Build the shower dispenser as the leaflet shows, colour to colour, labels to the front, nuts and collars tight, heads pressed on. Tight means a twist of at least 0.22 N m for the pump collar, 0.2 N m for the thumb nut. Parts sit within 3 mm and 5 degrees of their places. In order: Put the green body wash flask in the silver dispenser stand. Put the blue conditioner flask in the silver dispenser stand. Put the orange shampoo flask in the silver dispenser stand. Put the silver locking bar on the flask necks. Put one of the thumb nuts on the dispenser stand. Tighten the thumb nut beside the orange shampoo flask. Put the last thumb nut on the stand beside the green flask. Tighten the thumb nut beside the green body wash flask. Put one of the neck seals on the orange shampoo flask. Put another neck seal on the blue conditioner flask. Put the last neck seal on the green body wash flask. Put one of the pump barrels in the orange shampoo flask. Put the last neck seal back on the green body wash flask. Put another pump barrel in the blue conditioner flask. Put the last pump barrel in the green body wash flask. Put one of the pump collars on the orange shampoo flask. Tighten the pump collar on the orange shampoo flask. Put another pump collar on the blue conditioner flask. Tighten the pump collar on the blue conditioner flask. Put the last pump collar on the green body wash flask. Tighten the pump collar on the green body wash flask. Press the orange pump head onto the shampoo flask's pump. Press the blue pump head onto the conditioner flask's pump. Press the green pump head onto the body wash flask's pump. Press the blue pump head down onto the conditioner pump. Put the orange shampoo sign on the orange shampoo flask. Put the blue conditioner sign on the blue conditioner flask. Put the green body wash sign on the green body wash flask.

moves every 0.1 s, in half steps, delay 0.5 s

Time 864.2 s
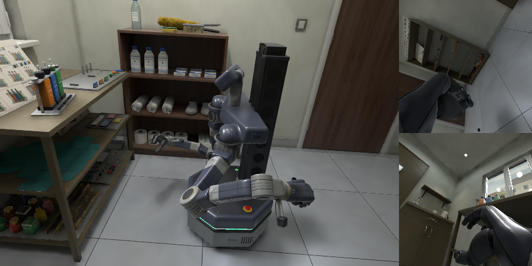C527 R439686570471517406470405491053t514513624i524581625m506581625r490540566l478539560e531716606 L594650416536580548408538506000t513448620i522456623m504447626r488453620l473447609e500664430

Lt501559504i503449502m499453500r502508455l509518463
Lt502551500i501461497m503464499r500498459l504509457
Lt502528496r500494479l499499469
Lt501513497i500488497m503490498
Li500490497r500499499l500498496
Lt500499500i500495498m500497498r500499498l500499498
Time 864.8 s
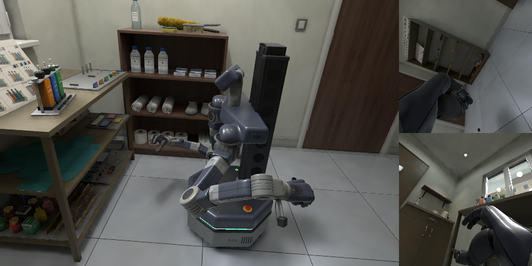C527 R439686570472518406470405491053t514513624i524581625m506581625r490540566l478539560e531716606 L594650416536580548408538506030t513470627i523425630m503427629r490466599l479458600e500664430

L490504501500506502500t500489501i500507500m500509499
L472512501498514502500t500485501i500510500m500511500l500500499
L454520501496524502500t500487500i500508499m500513500
L439528498496532504500t500489500i500508499m500512500
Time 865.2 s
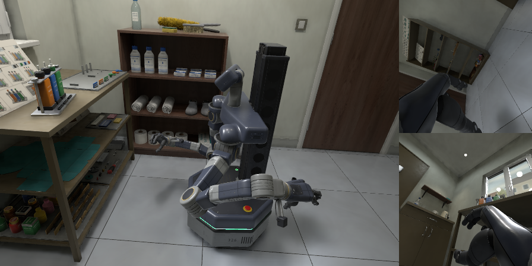C527 R439686570472518406470405491053t514513624i524581625m506581625r490540566l478539560e531716606 L594650416536580548408538506096t515510624i524400626m506397626r490461568l479461561e500664430

L427534498497536506500t500487500i500511500m500512500
L421538498495536507500t500493500i500512500m500512500e438532579
L417538499495536507500t500495500i500505500m500505500e445532586
L415538497497536506500t500497500i500505500m500505500e455534589
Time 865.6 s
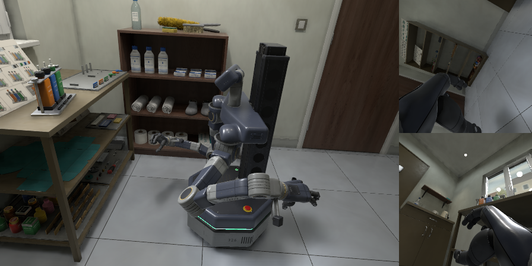C527 R439686570472518406470405491053t514513624i524581625m506581625r490540566l478539560e531716606 L590652416539581544408537513079t515499625i524407626m506404625r490460566l479461560e494667435

L415538497499536506500t500496500i500502500m500502500
L415540499499536508500t501485498i499508499m500507498r500499498l500500498
L414540501499536508500t500496500i500503500m500503500r500499500l500501500
L412538501499536508500t500503500i501500500m500499500l500500501
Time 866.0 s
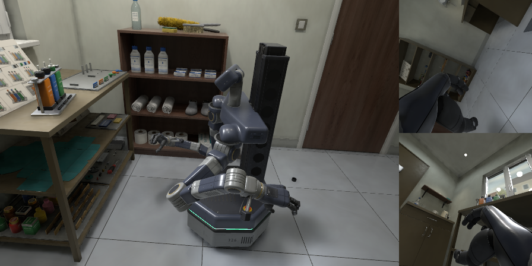C527 R439686570472518406470405491053t514513624i524581625m506581625r490540566l478539560e531716606 L573660415546584530413534536053t515487625i524419625m506419625r490460566l479461559e481674452

L414540501499536508500i501497501m500497501l500500501
L414540503499534508500i500498500e509530584
L416540507501534508500
L418542509501536508500
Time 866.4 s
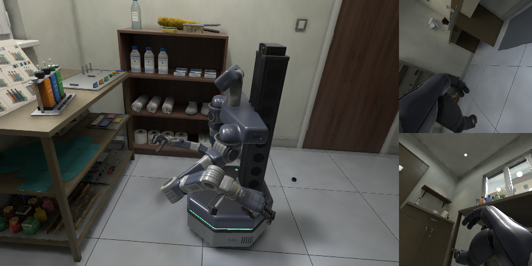C527 R439686570472518406470405491053t514513624i524581625m506581625r490540566l478539560e531716606 L554669414548586515425531559039t516478624i523424625m506424624r490460565l479461559e475683472

L421544512501536508500
L421544516503536508500
L420546521503536508500
L420548526503536508500e557532560
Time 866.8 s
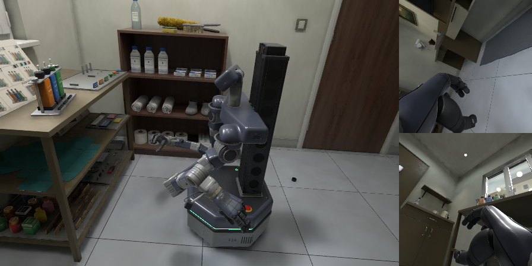C527 R439686570472518406470405491053t514513624i524581625m506581625r490540566l478539560e531716606 L535678414546589501443529577047t515484624i524422625m506422625r490459566l479461559e478691491

L425550530503536508500
L427552530505534508500
R502498500 L429552534505534508500
L432552537505536508500
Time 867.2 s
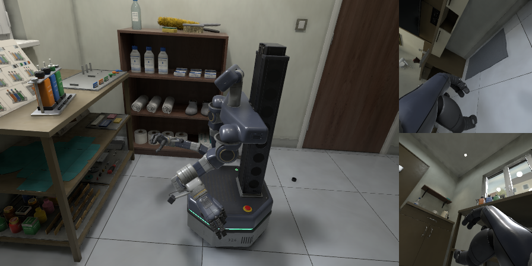C527 R439686570472517406470405491053t514513624i524581625m506581625r490540566l478539560e531716606 L516688416540591490465525590047t515484624i524422625m506422625r490459566l479461559e488699505

L434550541505536508500
L436550545505536506500e583522501
L441552548507536505500e583520489
L443552550507536505500
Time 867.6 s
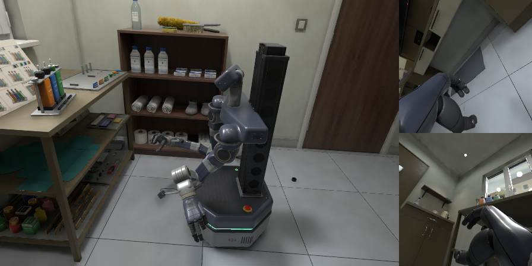C527 R439686570472517406470405491053t514513624i524581625m506581625r490540566l478539560e531716606 L501698422533593483486523596047t515484624i524422625m506422625r490459566l479461559e500704513

L443550554507534505500
L442548556509534505500e548502501
L446548560508536503500e532490533
L450550564506536503500e529484547
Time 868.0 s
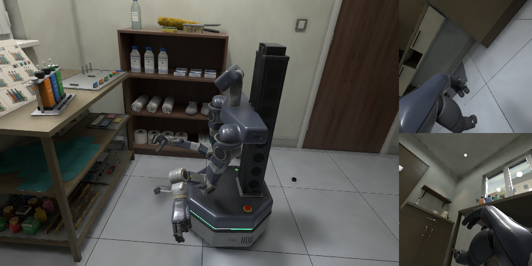C527 R439686570472517406470405491053t514513624i524581625m506581625r490540566l478539560e531716606 L484711432523595477516519597047t515484624i524422625m506422625r490459566l479461559e524712514

L453550565506536503500e522478560
L455550565506536503500e508470574
L457548565506536503500e503468568
L457550569508536501500e503472552
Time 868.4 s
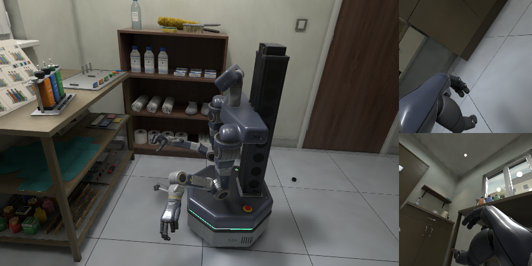C527 R439686570472517406470405491053t514513624i524581625m506581625r490540566l478539560e531716606 L473721442514596477537516591047t515484624i524422625m506422625r490459566l479461559e535714511

L459550571508534501500e502472542
L459548571506534501500e502478534
L461546572506536501500e499482526
L461548572508536501500e505496506
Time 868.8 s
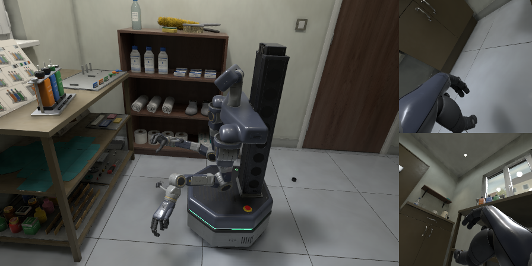C527 R439686570472517406470405491053t514513624i524581625m506581625r490540566l478539560e531716606 L460734458505598480563512576047t515484624i524422625m506422625r490459566l479461559e539707528

L461548572508534501500e508512481
L463546570508534499500
L463546570508536499500
L463550572508536499500
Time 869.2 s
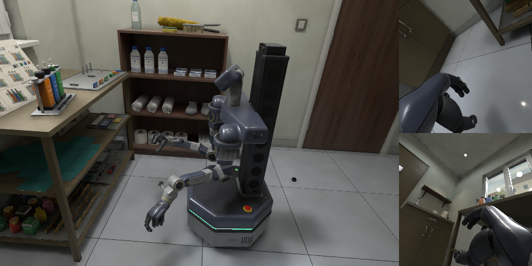C527 R439686570472517406470405491053t514513624i524581625m506581625r490540566l478539560e531716606 L451745474501599484582509557047t515484624i524422625m506422625r490459566l479461559e539702535

L463548572508534497500
L461544568506534497500
L464538560506534497500e475522452
L471534551508534497500
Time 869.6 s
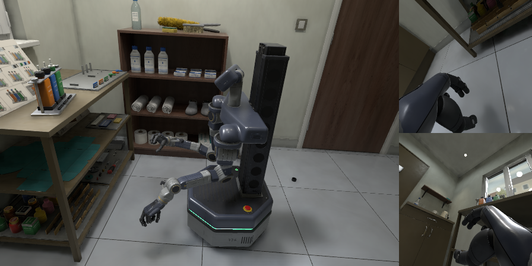C527 R439686570472517406470405491053t514513624i524581625m506581625r490540566l478539560e531716606 L442755490498599490594506534047t515484624i524422625m506422625r490459566l479461559e540706530

L478528539508532497500
L483518528506526499500
L490510517504516500500
hold
